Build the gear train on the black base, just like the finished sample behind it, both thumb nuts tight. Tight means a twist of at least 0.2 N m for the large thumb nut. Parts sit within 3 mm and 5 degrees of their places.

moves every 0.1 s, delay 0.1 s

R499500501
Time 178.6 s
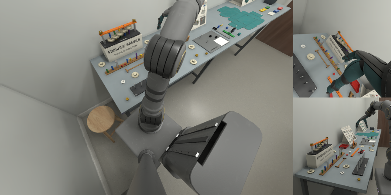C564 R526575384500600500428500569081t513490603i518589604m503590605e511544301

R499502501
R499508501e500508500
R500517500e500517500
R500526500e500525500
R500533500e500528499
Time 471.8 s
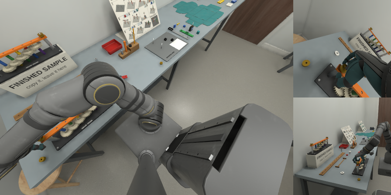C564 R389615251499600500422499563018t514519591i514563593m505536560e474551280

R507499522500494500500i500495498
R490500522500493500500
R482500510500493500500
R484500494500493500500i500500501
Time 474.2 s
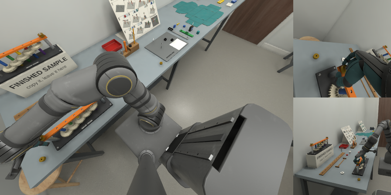C563 R390613257500600500403500523017t515520591i514562592m505536562e485545289

R498500524500493500500i500497499
R481500516500493500500i500495499
R480500501500493500500
R489500488500493500500i500499500e484507508
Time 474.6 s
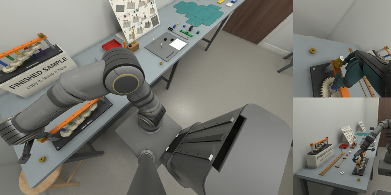C563 R389613263500600500401500515016t514519591i514559591m505536562e484545291

R494500478500493500500
R494500474500493500500i500501500
R506499477499493500500
R519500487500493500500t504503499
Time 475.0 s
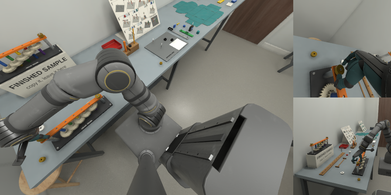C563 R387614257500600500400500508018t512517592i514559591m505536562e480547292

R519500503500493500500t503503498
R509500516500493500500t501501499
R504500526500493500500
R504500531500494500500t499499501
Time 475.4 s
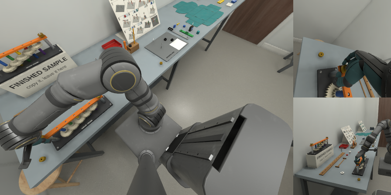C563 R391613257500600500400500500016t515520590i515561592m505536562e486545292

R493500524500494500500i499497500
R478500511500493500500i500495499
R480501496500493500500
R492501485500493500500i500499500
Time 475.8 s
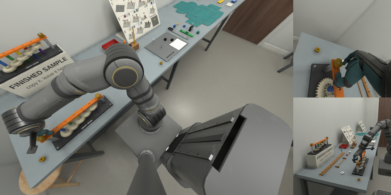C563 R388613263500600500400500493016t514519591i514559591m505536562e483546296

R500500477500493500500
R501499473500493500500t501501499i500501500
R511499480499493500500
R522499491499493500500t503503498
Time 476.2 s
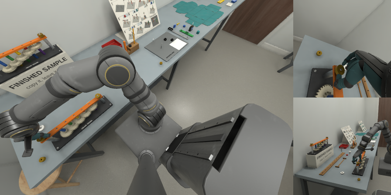C563 R387614257500600500401500485018t512517592i514559591m505536562e481547296

R518500507500493500500t502503498e518494506
R506500518500493500500t501501500
R498501526500493500500
R499500531500494500500t499500500
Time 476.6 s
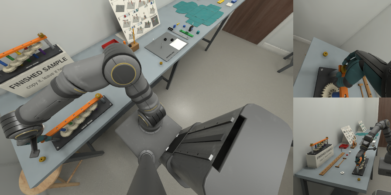C563 R391614257500600500403500477016t515520590i515561591m505536562e485546299

R503500527t499500500i499497500
hold
R503500507500499500500i500495499
Ri500499500
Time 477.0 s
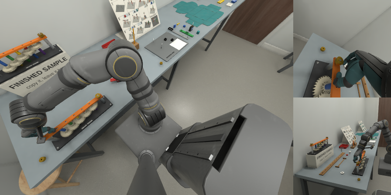C564 R391615259500600500404500473016t514520590i514559592m505536562e486548297

hold
hold
R485499497
R473499492
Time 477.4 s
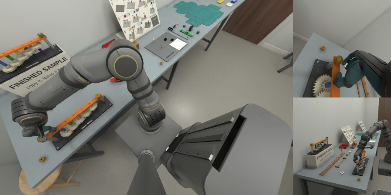C563 R391614264500600500404500473015t514520590i514559592m505536562e486547302

R479500485
R495501481
R503500476500500500500
R504499473
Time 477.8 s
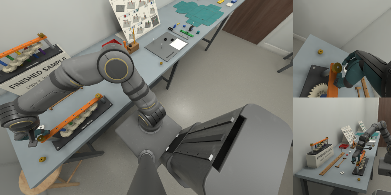C564 R386615255500600500404500472016t510519590i514559592m505536562e480550296

R514499480t504500500
R523500493t505502499
R517500508t504503499
R504500518t501501500
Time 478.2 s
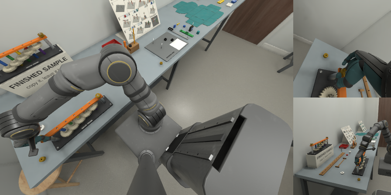C564 R391615251500600500404500472016t515519591i514559592m505536562e484548294

R497501525
R496501530t499500500
R488500523
R478500507i500496499
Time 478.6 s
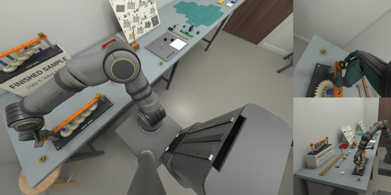C563 R391614263500600500404500473017t514520591i514561592m505536562e485547301

R483500492i500497499
R496501484
R503500477
R504499473i500501500
